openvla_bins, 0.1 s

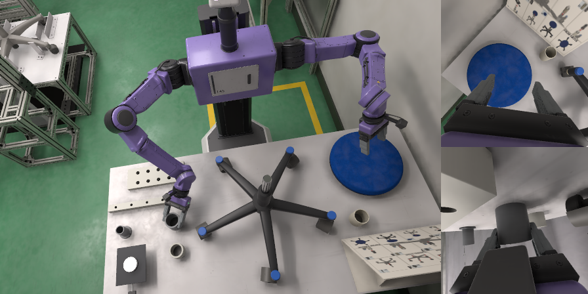R -203 314 1165, -27 94 20, 91 32 -26, 63. L 571 -11 1025, 34 69 64, -79 58 -21, 80. Base. Camera 1211, -9 -45 -89

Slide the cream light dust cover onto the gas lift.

128 123 118 128 127 126 144 126 143 132 121 134 128 215 128 128 128
